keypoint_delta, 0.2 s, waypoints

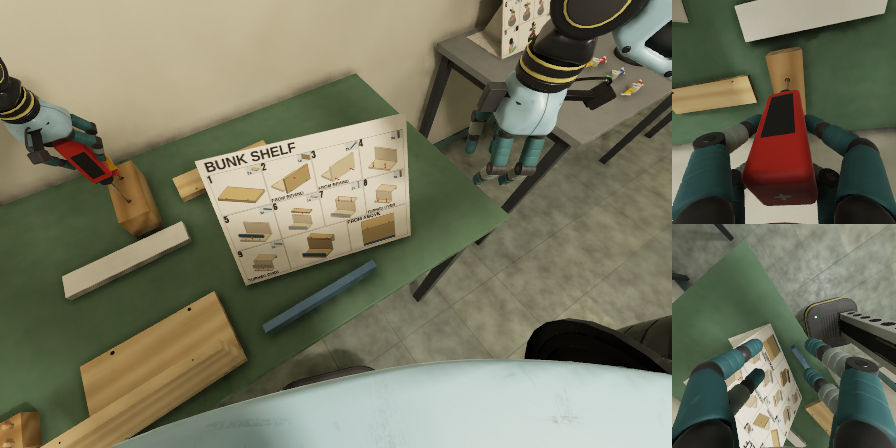R 227 332 308, 0 100 0, -3 0 -100, 43, tips 19 -30 131, 19 29 132, -19 30 131, -19 -30 131. L -510 443 433, -6 97 24, -93 3 -38, 35, tips 20 25 128, 19 -26 131, -19 -11 128, -19 -1 123. Base. Head -12 59. Camera 670, 0 86 51, 100 0 0

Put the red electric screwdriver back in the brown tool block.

R500500500500500495501500504t500500501i500500500m500499500r500500500 L500510500515499504487500493t499463478i500551464m500527484r500492496 B500500500
